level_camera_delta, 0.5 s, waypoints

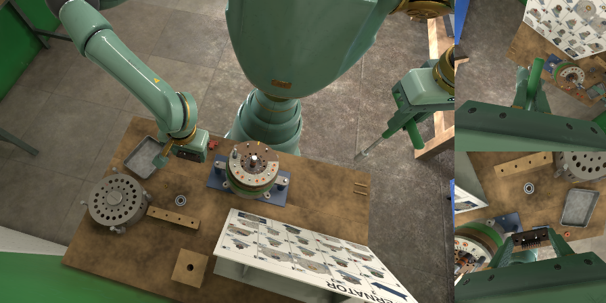R -101 638 279, 0 100 1, -96 0 27, 69. L 317 402 238, 0 100 0, -100 0 -7, 14. Base. Camera 1574, 0 91 41, 100 0 0

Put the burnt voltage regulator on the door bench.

R467617496499500500491 L500500500500500500486 B500500500
